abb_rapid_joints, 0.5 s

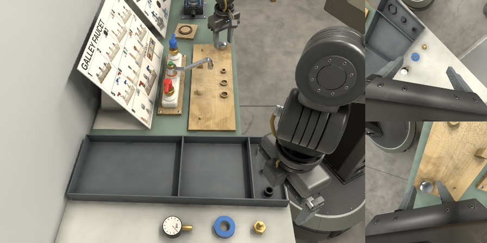R joints 98 67 -125 131 -66 -15 -126, 336 -410 41, 0 0 -100, 100 8 0, 52. L joints 111 24 -110 78 -84 21 141, 602 250 239, 0 0 -100, 0 100 0, 110. Torso joints 781. Camera 838 406 761, -22 -58 -78, -90 42 -7
T_ROB_R: MoveAbsJ [98.2,67.4,-125.4,130.5,-66.2,-14.9,-125.8], vmax, fine, tool0;
T_ROB_R: g_MoveTo 51.6;
T_ROB_L: MoveAbsJ [110.7,24.4,-109.6,77.9,-83.6,20.6,141.4], vmax, fine, tool0;
T_ROB_L: g_MoveTo 110.0;
Set_torso [781.0];

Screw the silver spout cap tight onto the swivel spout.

T_ROB_R: MoveAbsJ [94.9,67.4,-123.7,129.4,-65.5,-16.4,-127.0], vmax, fine, tool0;
T_ROB_L: MoveAbsJ [110.9,24.4,-109.6,77.9,-83.7,20.7,141.4], vmax, fine, tool0;
Set_torso [779.8];
